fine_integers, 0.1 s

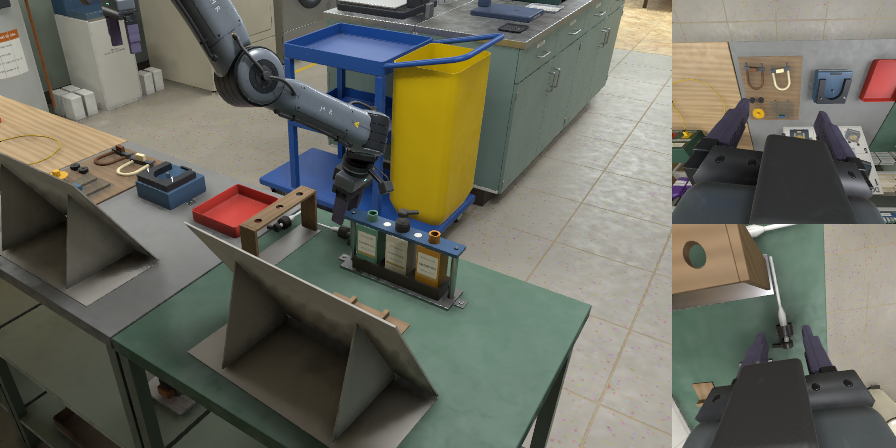R 412 -301 70, -6 23 -97, 97 23 0, 50. L 264 381 358, 0 0 -100, 0 -100 0, 94. Base. Camera -417 -1161 782, 58 62 -53, 73 -69 -1
41187,-30067,6954,-18261,-23080,-2191,4977,26367,38098,35815,31414,1,2,9400,0,0,0

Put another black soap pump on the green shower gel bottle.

41215,-30017,6179,-18851,-23825,-1190,4977,26363,38102,35815,31415,1,1,9400,4,1,2
